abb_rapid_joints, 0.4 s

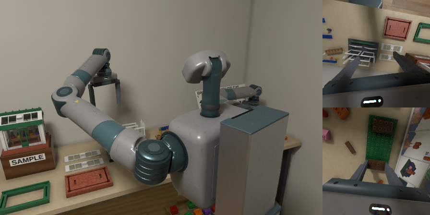R joints 83 27 92 82 -83 -91 -3, 356 -794 834, 0 0 -100, 96 -29 0, 62. L joints 105 17 -76 72 99 -111 59, 668 82 1123, 0 0 -100, 0 100 0, 128. Torso joints 628. Base. Camera -455 619 1561, 73 -59 -35, -63 -78 -2
T_ROB_R: MoveAbsJ [82.7,27.3,91.9,82.2,-83.1,-90.7,-2.8], vmax, fine, tool0;
T_ROB_R: g_MoveTo 62.5;
T_ROB_L: MoveAbsJ [104.8,16.9,-76.2,72.4,98.5,-111.2,58.7], vmax, fine, tool0;
T_ROB_L: g_MoveTo 128.0;
Set_torso [628.1];
Set_base [0.0,0.0,0.0];

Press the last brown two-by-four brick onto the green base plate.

T_ROB_R: MoveAbsJ [82.3,27.2,92.4,82.1,-82.6,-90.3,-2.7], vmax, fine, tool0;
T_ROB_R: g_MoveTo 52.7;
T_ROB_L: MoveAbsJ [104.8,16.9,-76.2,72.3,98.5,-111.2,58.7], vmax, fine, tool0;
Set_base [0.0,-0.1,0.0];
